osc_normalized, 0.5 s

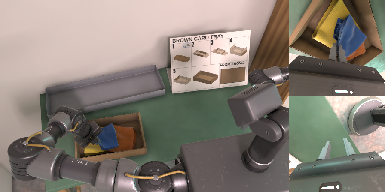R 404 -233 78, 0 0 -100, -95 30 0, 40. L 442 450 72, 14 -23 -96, 51 -82 27, 5. Base. Camera -204 322 1203, 60 -9 -79, -18 -98 -2

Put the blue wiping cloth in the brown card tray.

[0.000, 0.000, 0.000, 0.000, 0.000, 0.000, 0.27, -0.013, 0.007, -0.023, -0.028, -0.018, 0.008, 0.88, 0.000, 0.000, 0.000]
